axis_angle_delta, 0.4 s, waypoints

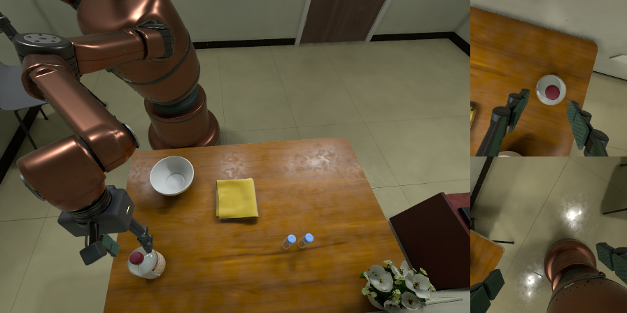R 505 80 390, 0 0 -100, 0 -100 0, 138. L 654 700 209, 13 13 -98, 71 -71 0, 64. Camera 586 941 739, -43 -33 -84, -63 77 1

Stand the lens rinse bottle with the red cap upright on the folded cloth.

right position: 0.0 0.0 0.0
left position: 0.9 -0.2 -0.1; rotation: 0.04 -0.98 -0.19 0.3
